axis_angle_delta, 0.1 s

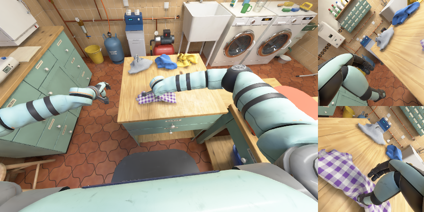R 523 -31 887, 0 0 -100, 100 0 0, 44, tips 12 11 105, 18 68 105, 3 68 106. L 513 246 941, 25 -2 -97, -96 8 -25, 50, tips 13 -8 104, 18 -70 105, 3 -71 105. Base. Head -6 54. Camera 97 -6 1424, 53 -6 -85, -10 -100 1

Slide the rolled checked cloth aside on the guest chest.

right position: 0.0 0.0 0.2; gripper: 4.9; thumb: 0.0 -0.2 0.0; index: 0.0 0.1 0.0; middle: 0.0 0.1 0.0
left position: 0.0 0.0 0.0; thumb: 0.0 0.0 0.0; index: 0.0 0.0 0.0; middle: 0.0 0.0 0.0
base: 0.0 0.0 0.0
